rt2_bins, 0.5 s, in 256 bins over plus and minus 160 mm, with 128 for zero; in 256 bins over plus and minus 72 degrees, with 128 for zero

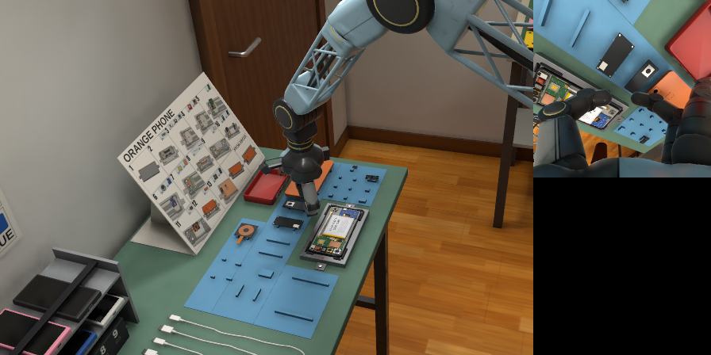R 775 -264 50, 4 -7 -100, 55 -83 8, 30, tips 0 -29 158, 30 121 161, 0 24 159, -30 122 160. Camera 310 883 1034, 36 -73 -59, -93 -36 -12

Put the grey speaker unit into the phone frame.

0 151 111 118 129 129 74 214 128 129 127 128 127 129 128 126 128 128 125 131
